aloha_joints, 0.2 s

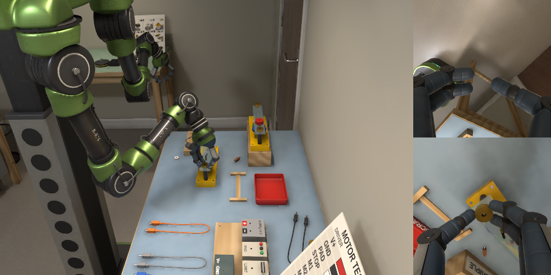R joints -54 5 110 -42 -107 -109, 376 65 98, 0 1 -100, -84 54 0, 18, tips 0 -18 145, 12 18 147, -12 17 147. L joints 95 22 94 35 -95 127, 100 759 142, 0 0 -100, 85 53 0, 22, tips 0 20 130, 12 -19 130, -12 -19 131. Torso joints 596. Base. Camera 499 -1005 851, -9 85 -51, 100 7 -5
[1.652, 0.392, 1.646, 0.612, -1.654, 2.221, 0.17, 0.000, 0.020, 0.130, 0.012, -0.019, 0.130, -0.012, -0.019, 0.131, -0.937, 0.093, 1.923, -0.729, -1.864, -1.909, 0.14, 0.000, -0.018, 0.145, 0.012, 0.018, 0.147, -0.012, 0.017, 0.147, 0.596, 0.000, 0.000, 0.000]

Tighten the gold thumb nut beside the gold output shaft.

[1.652, 0.392, 1.645, 0.612, -1.653, 2.220, 0.18, 0.000, 0.020, 0.130, 0.012, -0.019, 0.130, -0.012, -0.019, 0.131, -0.930, 0.060, 1.961, -0.678, -1.753, -2.053, 0.17, 0.000, -0.020, 0.145, 0.012, 0.021, 0.147, -0.012, 0.020, 0.147, 0.596, 0.000, 0.000, 0.000]
